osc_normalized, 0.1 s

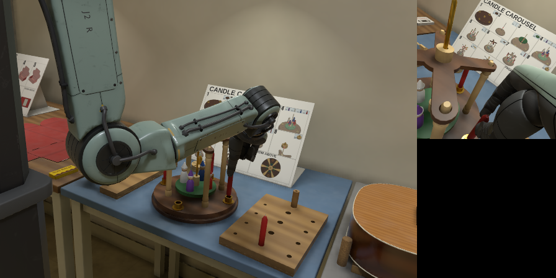R 537 -68 136, 0 22 -98, 97 23 6, 1, tips 20 42 149, 22 70 150, 8 55 76, -13 52 67. Base. Camera -276 -415 527, 83 44 -34, 49 -87 7

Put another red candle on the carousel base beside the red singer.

[-0.001, -0.002, -0.015, 0.000, 0.000, 0.000, 1.00, 0.000, 0.000, 0.000, 0.000, 0.000, 0.000, 0.000, 0.000, 0.000, 0.000, 0.000, 0.000, 0.000, 0.000, 0.000]
